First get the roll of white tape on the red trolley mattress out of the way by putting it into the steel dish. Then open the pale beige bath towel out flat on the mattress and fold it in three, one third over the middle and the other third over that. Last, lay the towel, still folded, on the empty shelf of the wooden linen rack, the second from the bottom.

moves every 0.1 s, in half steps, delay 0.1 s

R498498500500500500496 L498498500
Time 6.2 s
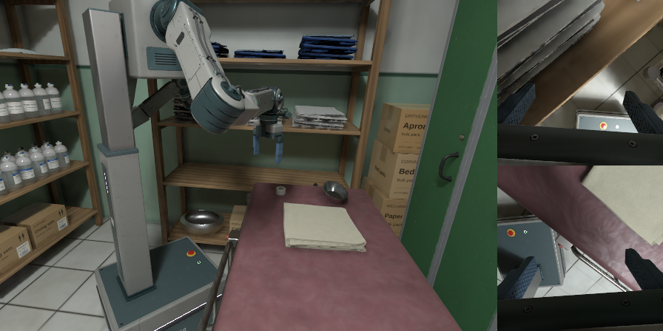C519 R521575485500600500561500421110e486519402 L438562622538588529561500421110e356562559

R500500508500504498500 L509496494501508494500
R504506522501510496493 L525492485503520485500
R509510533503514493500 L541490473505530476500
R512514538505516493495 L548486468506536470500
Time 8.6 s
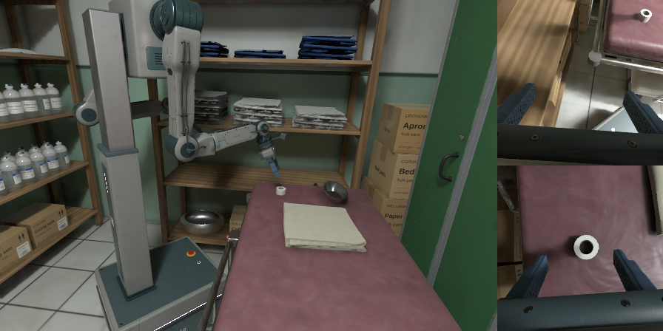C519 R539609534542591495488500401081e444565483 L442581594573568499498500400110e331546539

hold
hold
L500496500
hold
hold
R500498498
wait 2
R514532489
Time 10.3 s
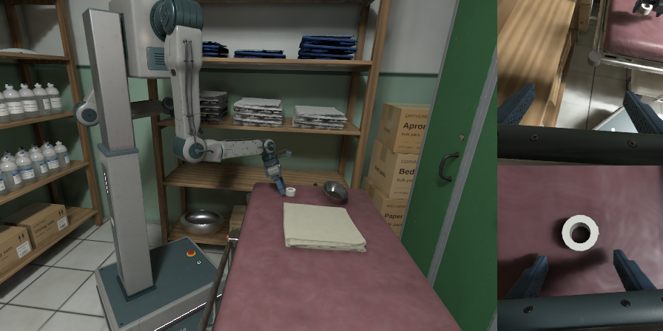C519 R546628531542591495488500401081e452565479 L442581594573569499498500400110e331546539

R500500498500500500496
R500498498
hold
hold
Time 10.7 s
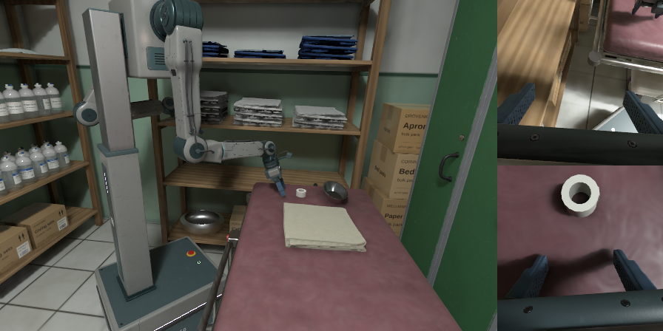C519 R547629531542591495488500401081e453565479 L442581594573568499498500400110e331546539

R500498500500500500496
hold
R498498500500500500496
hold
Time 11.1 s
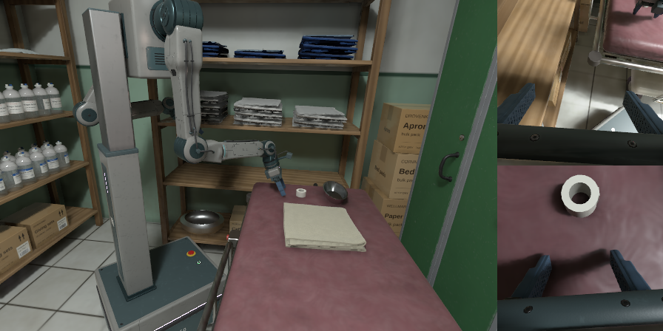C519 R547629531542591495488500401073e453565479 L442581594573568499498500400110e331546539

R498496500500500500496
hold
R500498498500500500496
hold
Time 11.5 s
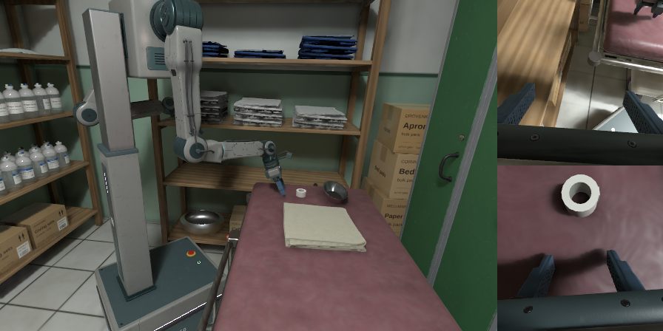C519 R547629531542591495488500401065e453565480 L442581594573568499498500400110e331546539

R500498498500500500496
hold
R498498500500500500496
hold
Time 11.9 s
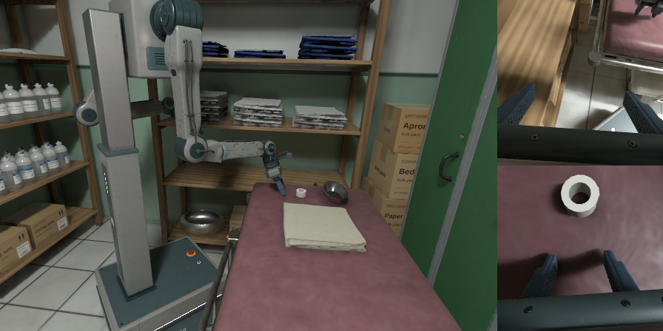C519 R547629531542591495488500401057e453565479 L442581594573568499498500400110e331546539

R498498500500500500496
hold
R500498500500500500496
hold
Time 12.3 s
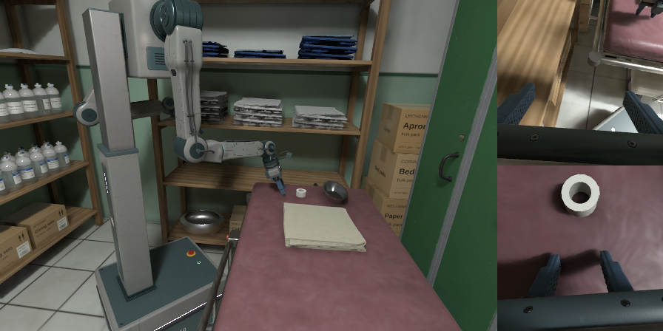C519 R547629531542591494488500401049e453565480 L442581594573568499498500400110e331546539

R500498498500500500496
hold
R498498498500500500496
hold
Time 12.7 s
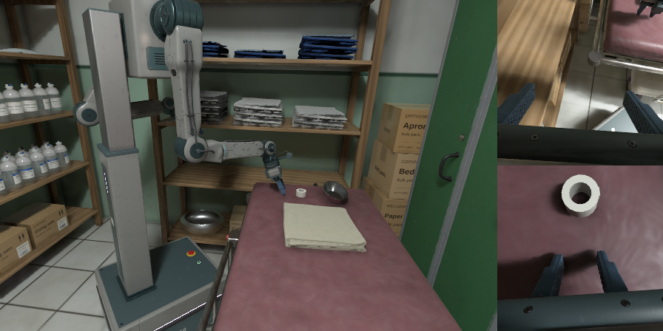C519 R547629531542591494488500401041e453565480 L442581594573568499498500400110e331546539

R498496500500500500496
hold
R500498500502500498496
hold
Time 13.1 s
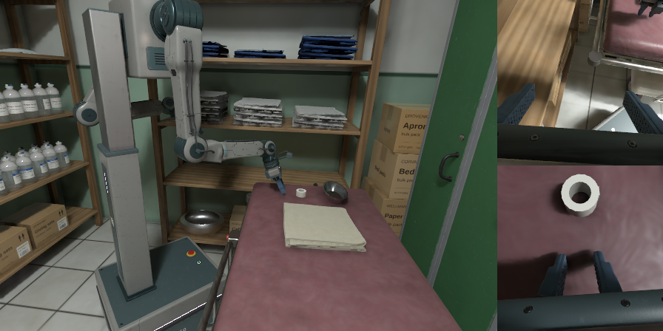C519 R547629531542591494488500401033e453565480 L442581594573568499498500400110e331546539

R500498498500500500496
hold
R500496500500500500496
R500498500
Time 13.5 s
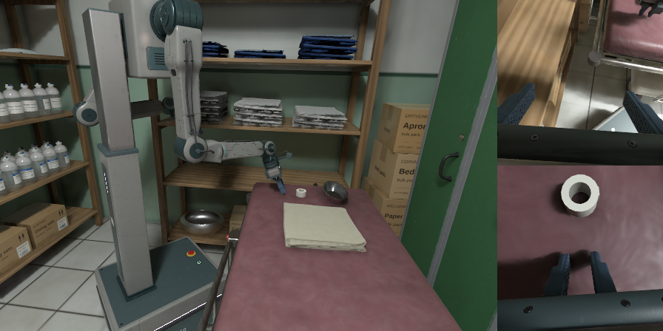C519 R547629531542591495488500401025e453565479 L442581594573568499498500400110e331546539

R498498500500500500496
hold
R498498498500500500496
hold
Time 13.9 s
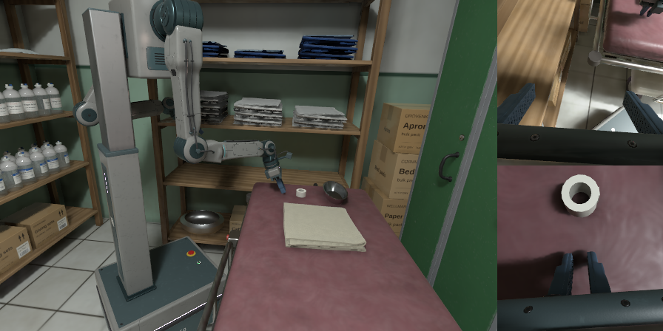C519 R547629531542591495488500401017e453565480 L442581594573568499498500400110e331546539

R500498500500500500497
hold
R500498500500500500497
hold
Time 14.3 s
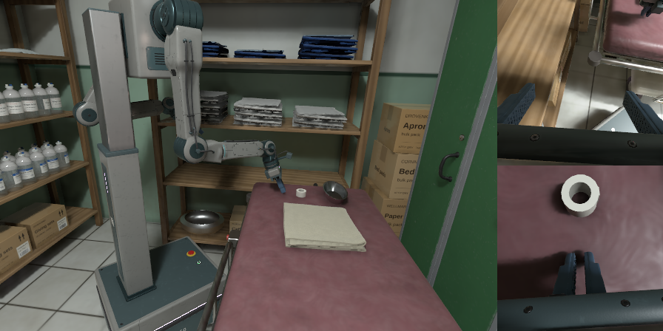C519 R547629531542591495488500401010e453565480 L442581594573568499498500400110e331546539

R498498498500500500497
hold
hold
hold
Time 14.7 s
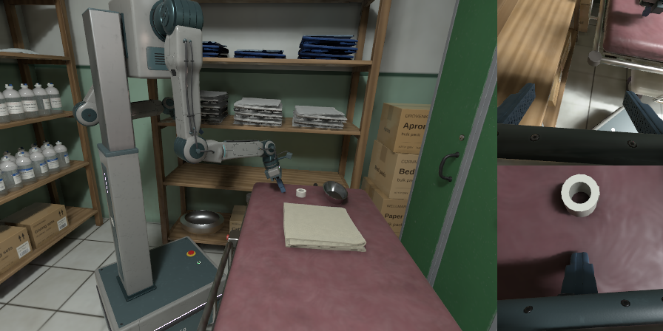C519 R547629531542591495488500401000e453565480 L442581594573568499498500400110e331546539

R518480496502500498540
R535466493502500498540
R554458487502500498540
R560466486500500500540
R564474483500500500540
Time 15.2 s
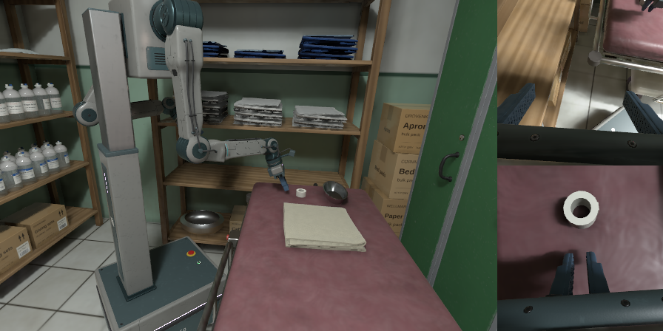C519 R551626530543590495488500401026e456565478 L442581594573568499498500400110e331546539

R562478485500500500536
R544484487
hold
R507496496
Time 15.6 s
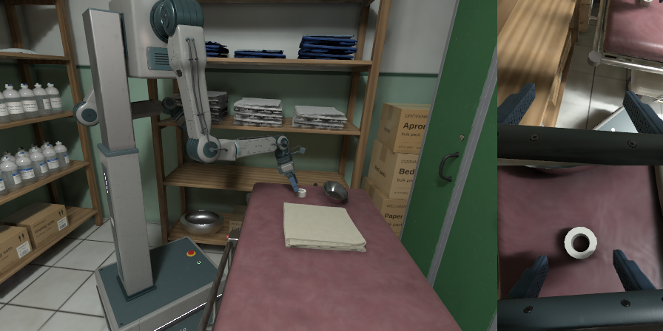C519 R561622528543590495488500401080e466564477 L442581594573569499498500400110e331546539

hold
hold
hold
hold
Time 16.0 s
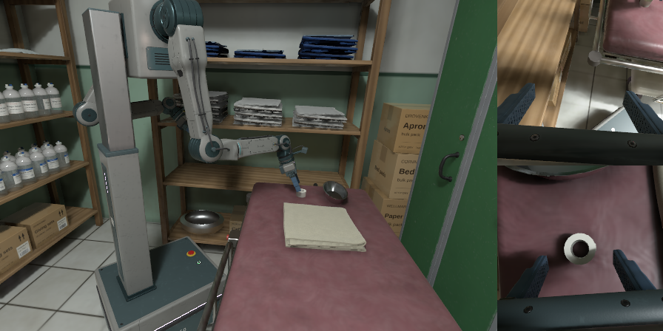C519 R562622527543590495488500401080e467564476 L442581594573568499498500400110e331546539

R510512498
R522526498
R532538496
R534540495 L498498500
R524530495
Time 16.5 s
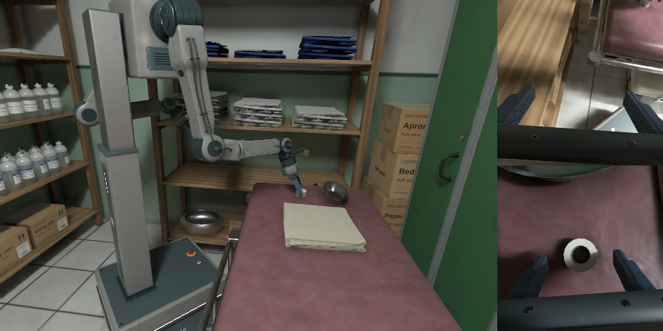C519 R565625527543590495488500401080e469563477 L442581594573568499498500400110e331546539

hold
hold
R498498498500500500496
hold
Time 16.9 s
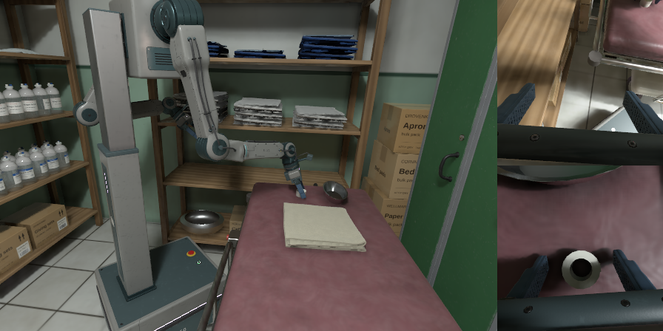C519 R568630526543590495488500401080e472563478 L442581594573569499498500400110e331546539

hold
hold
hold
hold
hold
